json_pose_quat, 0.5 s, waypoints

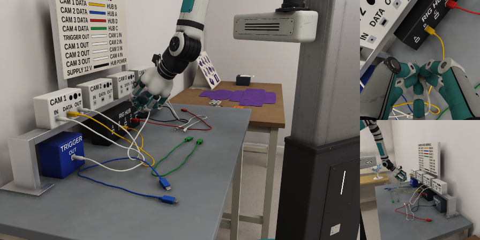R 210 532 165, 61 31 -73, -65 -34 -68, 14, tips 0 -15 144, 12 -4 142, 11 11 144, -11 10 143, -11 -4 142. Base. Camera -701 871 401, 85 -45 -29, -47 -88 0
{"arm": {"position": [0.210, 0.532, 0.165], "rotation": [0.313, -0.795, 0.482, -0.193], "gripper": 0.014, "thumb": [0.000, -0.015, 0.144], "index": [0.012, -0.004, 0.142], "middle": [0.011, 0.011, 0.144], "ring": [-0.011, 0.010, 0.143], "little": [-0.011, -0.004, 0.142]}, "base": [0.000, 0.000, 0.000]}

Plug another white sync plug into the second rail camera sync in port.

{"arm": {"position": [0.252, 0.617, 0.177], "rotation": [0.350, -0.860, 0.343, -0.139], "gripper": 0.000, "thumb": [0.000, -0.015, 0.143], "index": [0.014, -0.004, 0.143], "middle": [0.006, 0.009, 0.142], "ring": [-0.006, 0.009, 0.141], "little": [-0.012, -0.004, 0.143]}}
